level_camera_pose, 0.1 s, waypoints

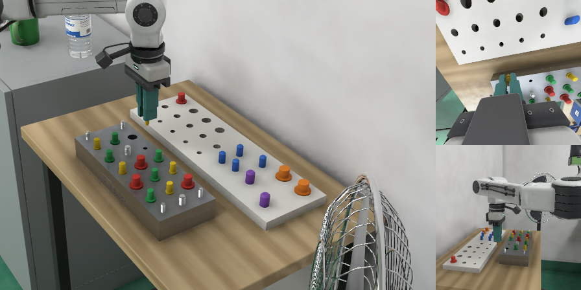R -110 669 1171, 0 100 1, 59 0 -80, 11. Base. Camera 1560, 3 54 84, 100 -5 0
R473667543500600501559500420011 B500500500

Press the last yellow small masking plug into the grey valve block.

R473667533500600500559500420000
